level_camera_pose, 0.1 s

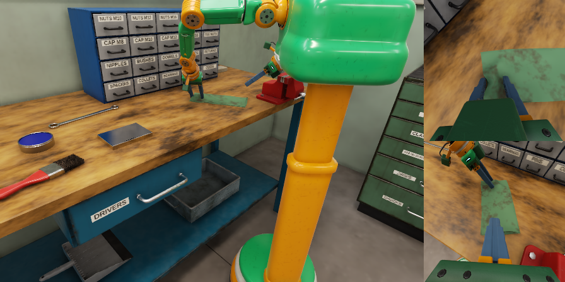R 166 316 1102, -70 67 26, 34 -1 94, 0. L -52 397 1155, 14 82 55, 99 -6 -16, 36. Camera 1293, 2 48 88, 100 -4 0
R542579525430567526534499594000 L487599539514582555599494484036

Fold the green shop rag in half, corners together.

R542579526430567526534499594000 L489600538517582554598491483027
